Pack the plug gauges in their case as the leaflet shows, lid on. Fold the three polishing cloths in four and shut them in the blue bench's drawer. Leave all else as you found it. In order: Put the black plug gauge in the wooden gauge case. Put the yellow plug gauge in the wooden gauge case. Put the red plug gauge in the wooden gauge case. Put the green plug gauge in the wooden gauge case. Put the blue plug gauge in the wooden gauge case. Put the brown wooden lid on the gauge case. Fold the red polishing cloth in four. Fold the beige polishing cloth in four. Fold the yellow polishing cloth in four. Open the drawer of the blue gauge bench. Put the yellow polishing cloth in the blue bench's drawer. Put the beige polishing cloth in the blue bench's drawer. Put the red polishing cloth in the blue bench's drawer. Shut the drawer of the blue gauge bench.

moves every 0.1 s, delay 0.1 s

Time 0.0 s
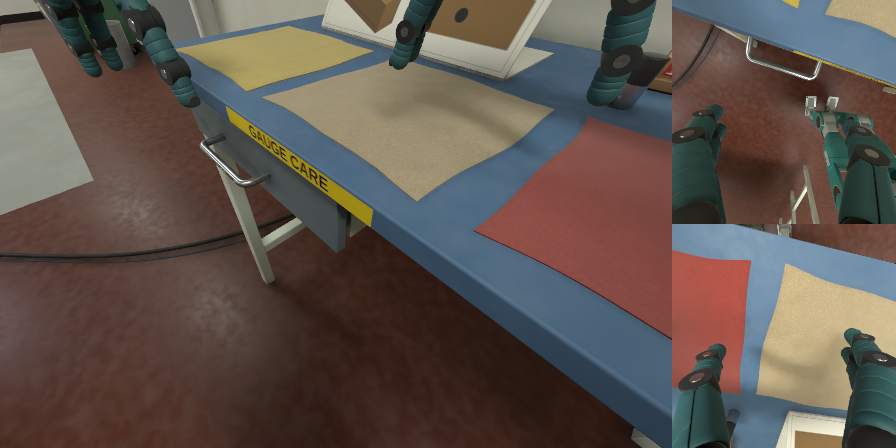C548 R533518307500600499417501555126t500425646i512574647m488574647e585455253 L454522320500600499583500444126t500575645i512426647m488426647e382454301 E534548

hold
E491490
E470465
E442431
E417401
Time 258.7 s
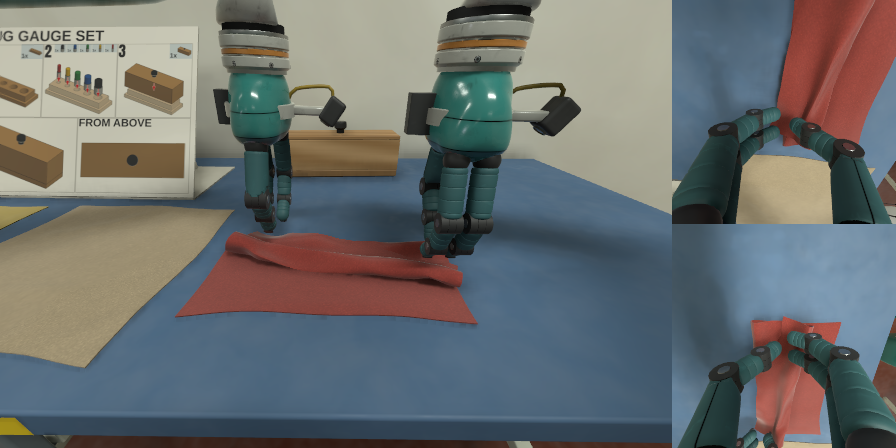C529 R528537306500600500500500400003t500490646i512510647m488510647e599479281 L485535320499600501499501400007t500514645i512489647m488489647e418483286 E500529

R500508500t500505500i500495500m500495500 L500508501t500496500i500505500m500505500
R500507500t500501499i500499499m500499499 L500507500t500496500i500505500m500505500
R500505500t500505498i500496498m500496498 L500505500t500496500
Rt500508496i500494497m500494497 Lt500496500i500505500m500505500
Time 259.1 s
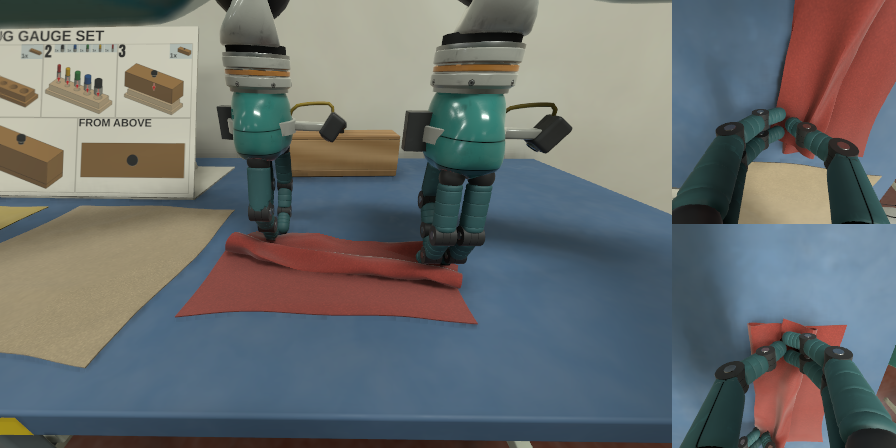C529 R528540306500600500500500400000t500494645i512506646m488506646e599481281 L485538320499600501499501400000t500509645i512495647m488495647e419484285 E500529

Rt500511495i500492497m500492497 L500501500t500496500i500505500m500505500
Rt500509496 Lt500496501
Lt500495500
Lt500494499
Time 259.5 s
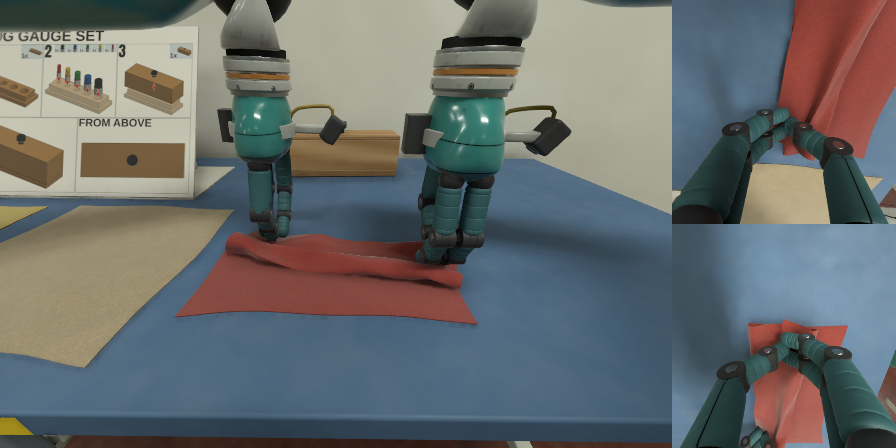C529 R528540306500600500500500400000t500497644i512504645m488504645e599481281 L485539320499600501500501400000t500506647i512497648m488497648e419484285 E500529

Lt500494497i500506497m500506497
L500501500t500491495i500509496m500509496
R500501500 Lt500488494i500511495m500511495
L500501500t500488494
R500501500 L500501500i500510495
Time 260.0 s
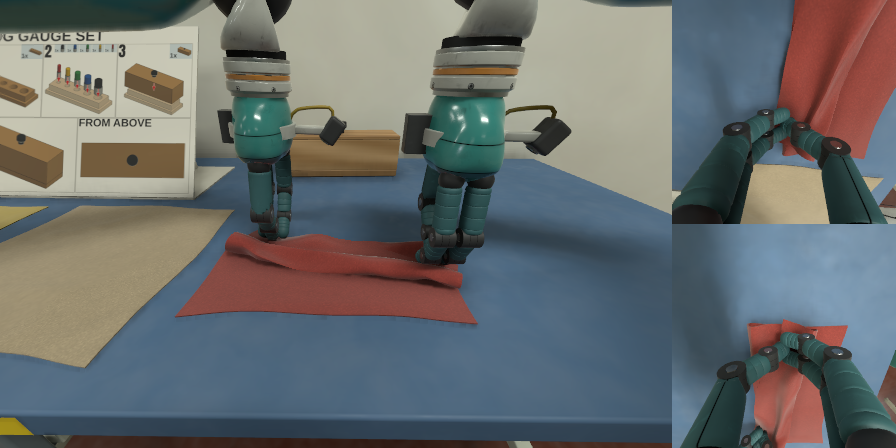C529 R528540306500600500500500400000t500497644i512504645m488504645e599481281 L485539320500600501500501400000t500505646i512499647m488499647e419485285 E500529

R500501500
L500501500
R500501500 L500501499
R500501499 L499501495
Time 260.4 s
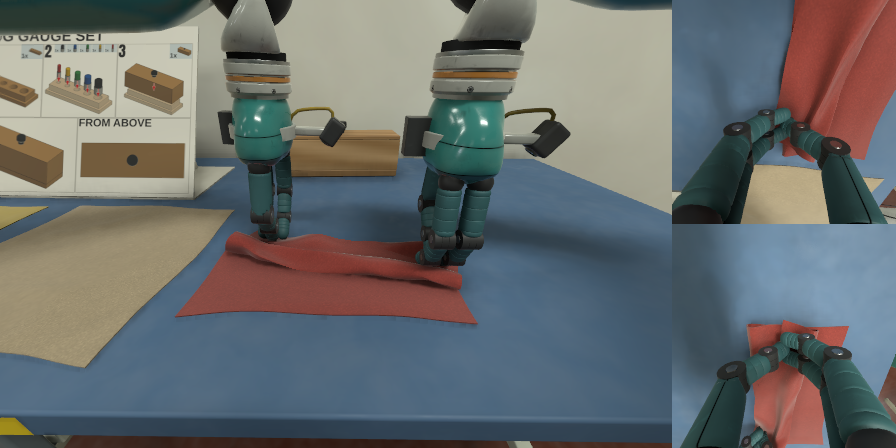C529 R528540306500600500500500400000t500497644i512504645m488504645e599481281 L485539320500600501500501400000t500504646i512499647m488499647e419485285 E500529

R500501497 L498501491
R500501496 L498501489
R500501496 L498501489
R500501497 L499501489
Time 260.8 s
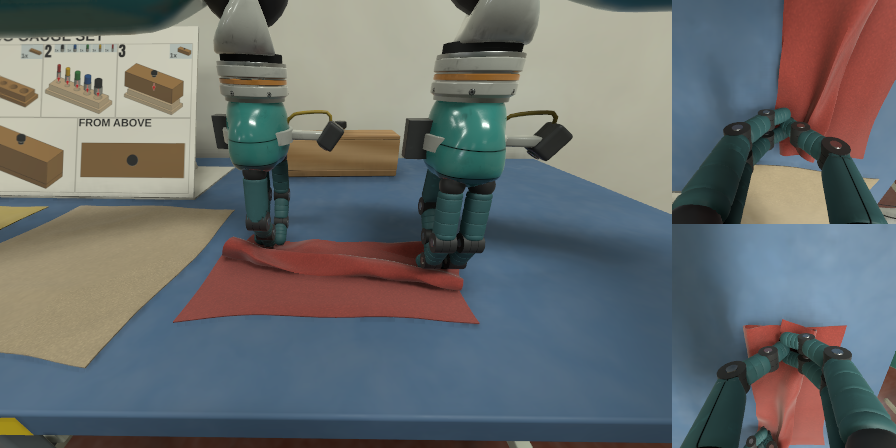C529 R528541305500600500500500400000t500497644i512504645m488504645e599482281 L484540316499600501500501400000t500504646i512499647m488499647e416486284 E500529

R499501497 L499501489
R499501496 L498501489
R500501496 L498501488500500500500
R500501497 L498501488
